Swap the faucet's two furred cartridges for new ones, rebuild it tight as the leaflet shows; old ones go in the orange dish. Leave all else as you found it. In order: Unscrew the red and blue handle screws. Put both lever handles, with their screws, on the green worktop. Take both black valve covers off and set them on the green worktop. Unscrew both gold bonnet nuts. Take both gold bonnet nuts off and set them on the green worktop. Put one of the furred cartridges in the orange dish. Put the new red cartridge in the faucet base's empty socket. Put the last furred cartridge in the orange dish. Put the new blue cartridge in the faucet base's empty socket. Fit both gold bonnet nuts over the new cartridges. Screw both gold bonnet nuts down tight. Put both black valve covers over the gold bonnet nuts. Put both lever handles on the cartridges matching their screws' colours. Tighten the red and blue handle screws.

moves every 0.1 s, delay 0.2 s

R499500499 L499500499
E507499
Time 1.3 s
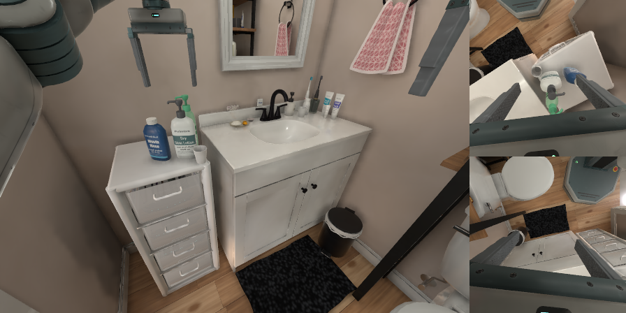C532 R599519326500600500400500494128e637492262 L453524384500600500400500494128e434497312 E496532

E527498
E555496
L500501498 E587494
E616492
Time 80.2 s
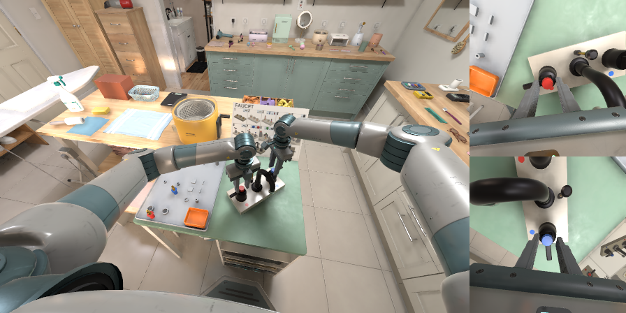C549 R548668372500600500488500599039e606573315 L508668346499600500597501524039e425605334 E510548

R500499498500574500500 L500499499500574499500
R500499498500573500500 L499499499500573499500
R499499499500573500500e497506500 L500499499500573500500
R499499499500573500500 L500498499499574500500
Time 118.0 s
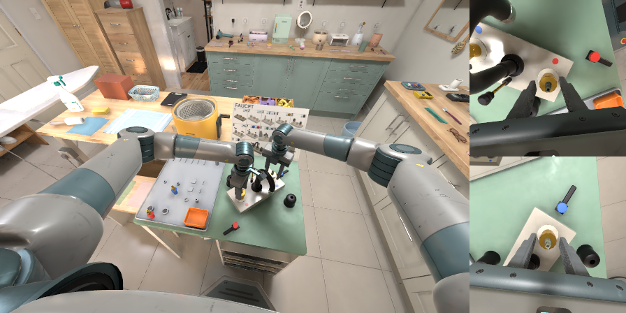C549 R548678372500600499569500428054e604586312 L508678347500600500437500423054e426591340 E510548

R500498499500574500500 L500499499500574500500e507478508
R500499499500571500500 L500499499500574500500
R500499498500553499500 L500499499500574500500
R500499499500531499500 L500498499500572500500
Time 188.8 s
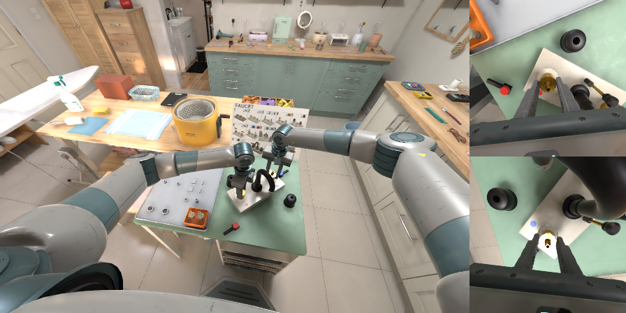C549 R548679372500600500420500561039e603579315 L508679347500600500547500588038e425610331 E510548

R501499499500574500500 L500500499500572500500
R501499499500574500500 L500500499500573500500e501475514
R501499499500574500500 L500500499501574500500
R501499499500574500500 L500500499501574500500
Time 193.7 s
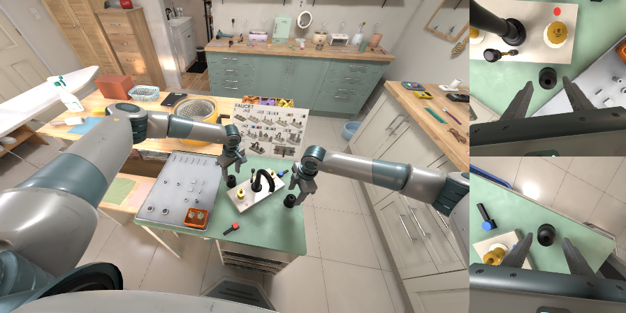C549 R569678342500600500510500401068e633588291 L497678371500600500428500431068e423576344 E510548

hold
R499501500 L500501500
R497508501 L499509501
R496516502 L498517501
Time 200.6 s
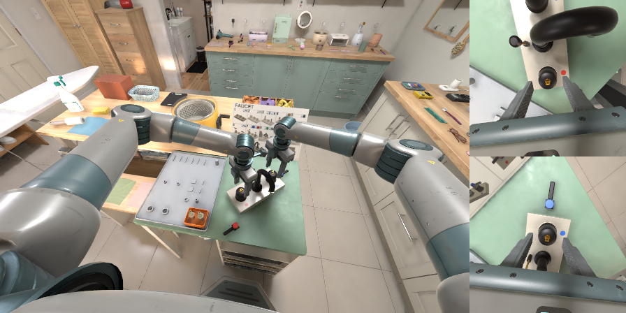C549 R549667372500600500554500416068e607581312 L508667346500600500554500416066e426576345 E510548

R521499515 L490500452e494504498
R527513519 L487513440e495514496
R530526521 L487527434
R528541519 L488542439499499500500
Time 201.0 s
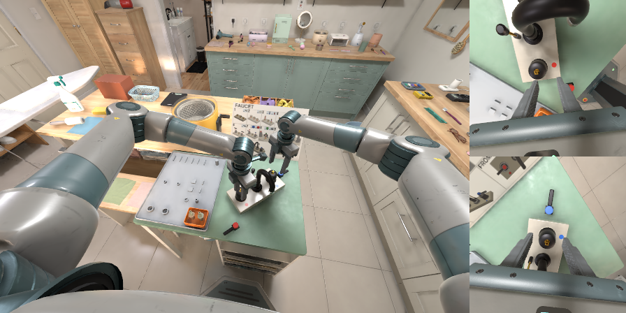C549 R556667377500600499554499416041e607580312 L505667331500600501554500416042e424576344 E510548

R524555515 L491557450
R516553509 L494554465
R508536504 L496536480
hold
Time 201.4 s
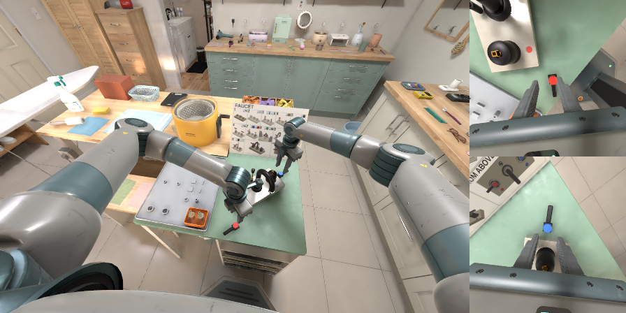C549 R563684382499600498554499416042e603588312 L502684315500600500554500416042e425591340 E510548

hold
R500500499
hold
hold
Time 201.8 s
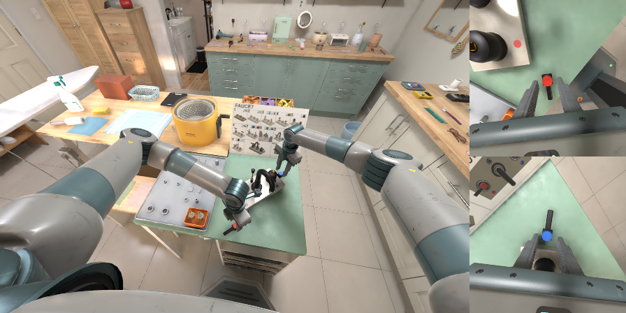C549 R564686383500600499554500416042e602590312 L502686314500600500554500416042e425594339 E510548

hold
hold
R500505501 L500506500
R500512503 L499514501e502504499
R500518502 L499520502
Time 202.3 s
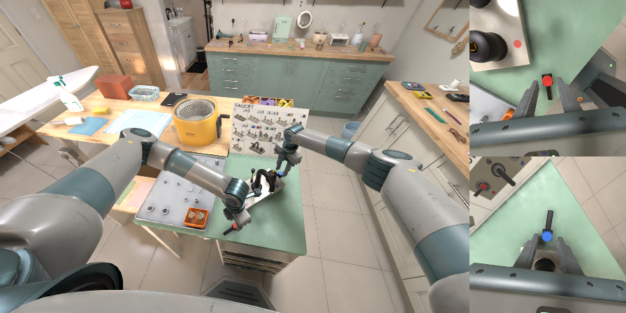C549 R564686383500600499554500416042e601590312 L502686314500600500554499416042e425594339 E510548

R501520501 L499520502
R501516500 L500516500
R500510499 L500510499
L500505498
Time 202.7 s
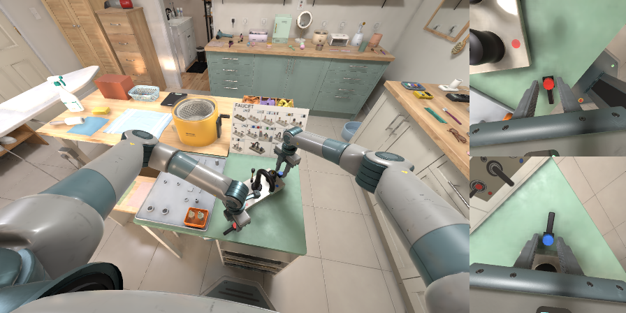C549 R564692384500600499554500416042e597594312 L501692315500600499554499416042e425597338 E510548

R500501499501500500460 L500501499501500500460
R500500499501500500460 L500500499501500500460
R500499499500500500460 L500499500500500500473
hold
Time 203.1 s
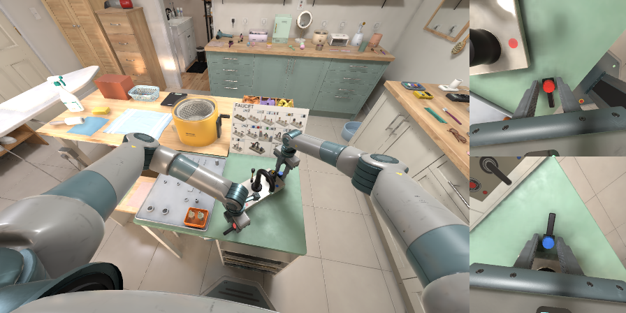C549 R564694384500600500554500416026e597595312 L501695315500600500554500416025e426598338 E510548

R500496498 L500496500
R500480498 L500480499
R499460497 L500460500
R496440495 L501442508e496462514
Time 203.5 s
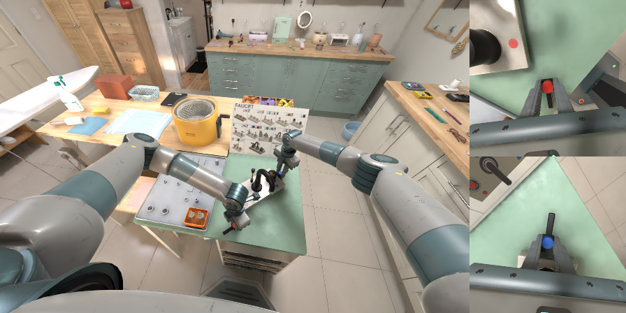C549 R564693384500600499554500416025e598594311 L501693315500600499554499416025e425597338 E510548

R490431491 L503433519
R482434485 L506436538
R475444480 L510444552
R470459476 L511459562
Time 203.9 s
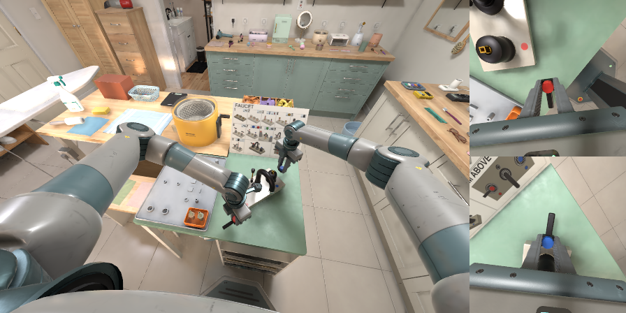C549 R562676382500600500554500416025e606583312 L502676319501600500554500416025e423583343 E510548

R469472475 L512472562
R473487478 L510488553e506485504
R479499482 L507499540e508495502
R488511488 L504510524e508502501
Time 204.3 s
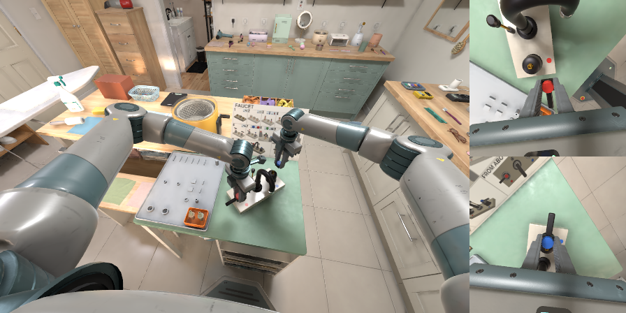C549 R553662375500600500554500416025e608578312 L506663339500600499554499416025e424574345 E510548

R494518493 L502517511
R498515496 L500514503
hold
R499501499 L499502499
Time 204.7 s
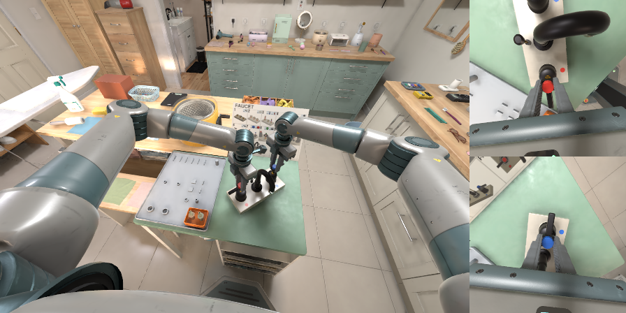C549 R549667371500600499554499416025e607581312 L507667347500600499554499416025e426575345 E510548

hold
hold
R500499499 L500499499
L502499499
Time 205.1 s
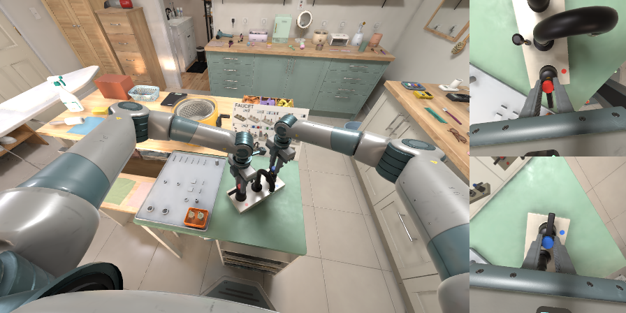C549 R548667372500600499554500416025e607581312 L507667347500600499554499416025e426575345 E510548

R500500500 L504499498
R500502501 L505501498
R500506501 L503505498
R500509500 L501509499
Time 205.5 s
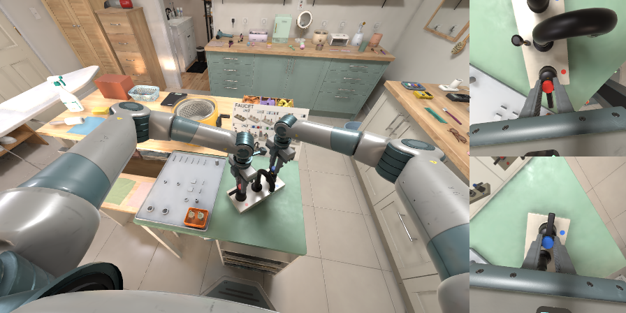C549 R549668372500600499554500416025e607582312 L508668347500600499554499416025e427575345 E510548

R500511499 L500511499
R501509499 L500510498
R501505499
hold
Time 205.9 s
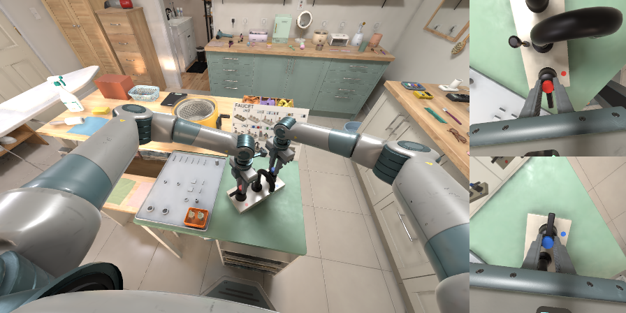C549 R549671372500600499554500416025e606583312 L509671347500600500554500416025e428578345 E510548

hold
R501502499
hold
R501502499501500499514 L500501498500500500514
R501501499501500499513 L500500498500500500513
